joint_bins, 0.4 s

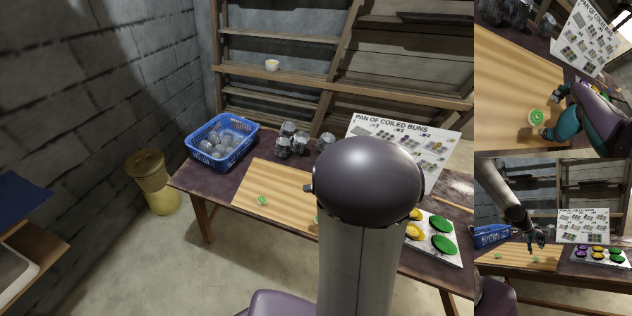R joints -39 28 -40 128 -14 -4 43, 480 -10 85, 0 0 -100, 93 -37 0, 62, tips 15 8 124, 24 85 125, 6 85 126, -10 40 66, -22 39 59. Torso joints 705. Camera 17 184 743, 66 26 -70, 36 -93 0

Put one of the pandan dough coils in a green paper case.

124 131 126 128 130 128 129 165 128 128 128 128 128 128 128 128 128 128 128 128 128 128 128 128
